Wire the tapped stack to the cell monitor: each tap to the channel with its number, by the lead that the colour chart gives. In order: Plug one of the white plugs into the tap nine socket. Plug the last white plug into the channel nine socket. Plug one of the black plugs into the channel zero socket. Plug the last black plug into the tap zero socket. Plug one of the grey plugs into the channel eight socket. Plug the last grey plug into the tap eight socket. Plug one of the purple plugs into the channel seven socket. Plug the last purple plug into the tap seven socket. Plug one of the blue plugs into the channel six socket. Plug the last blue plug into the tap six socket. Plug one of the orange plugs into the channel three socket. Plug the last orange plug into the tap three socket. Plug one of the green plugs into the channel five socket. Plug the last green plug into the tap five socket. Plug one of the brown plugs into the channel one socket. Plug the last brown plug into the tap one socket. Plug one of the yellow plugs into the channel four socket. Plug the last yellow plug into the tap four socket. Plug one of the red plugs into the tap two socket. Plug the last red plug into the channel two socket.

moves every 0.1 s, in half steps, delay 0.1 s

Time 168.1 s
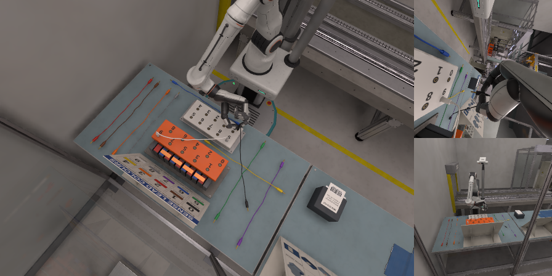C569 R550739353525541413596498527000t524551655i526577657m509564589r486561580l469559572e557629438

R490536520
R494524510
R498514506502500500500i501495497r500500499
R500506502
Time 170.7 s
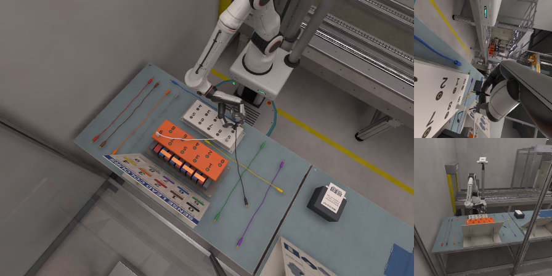C569 R548749357526546415596496527000t524551655i526578657m509563595r486559584l469558576e550633435

R500522502508500496500i501492496m500501497r500501497
R500518502504500498500r500501498l501501498
R500514500t501509496m500500498
R500510500
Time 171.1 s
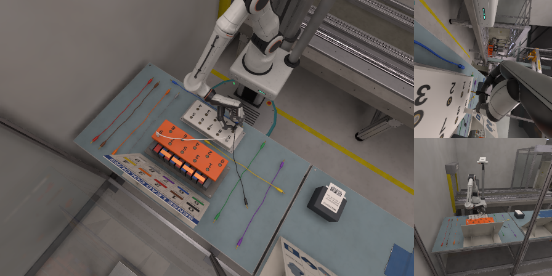C569 R548754357527551418596491527000t524551655i527577657m509564590r486561580l469559573e547635433

R500510502
R502508502
R502508502
hold
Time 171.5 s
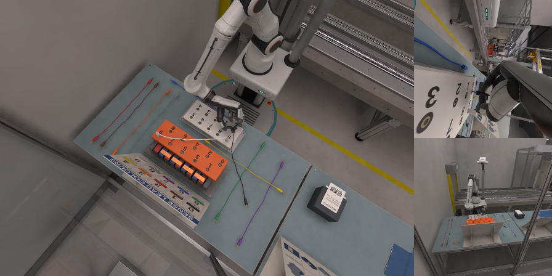C569 R548756357527551419596491526000t524551655i526577657m510564589r486561580l469559572e546636431

Rt502510496i502491495
Rt502512495i502489494
Rt502513494i502488493
Rt502516492i502485491
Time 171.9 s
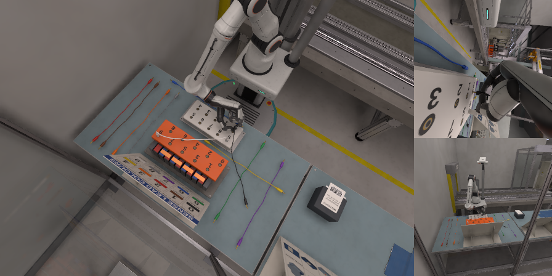C569 R548757357527551419596491526000t524551655i527577657m509564589r486561580l469559572e546636431

R500506502t503515493i503486492r500501499
R498512502t502513494i502488493
R498516502t503514494i503487493
R498516500t503516492i503485491
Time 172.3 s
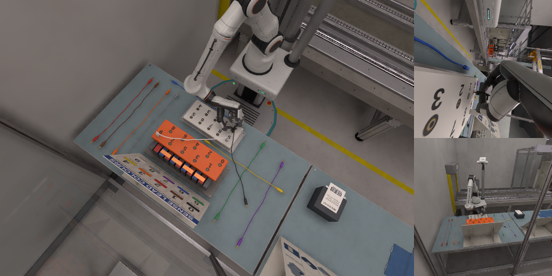C569 R548758357527551419596491527000t524551655i526577657m509564589r486561579l469559572e545637431

R500518502t504517492i504483490
R500520500t505518491i504482489
R498520500i504482489
R498518500
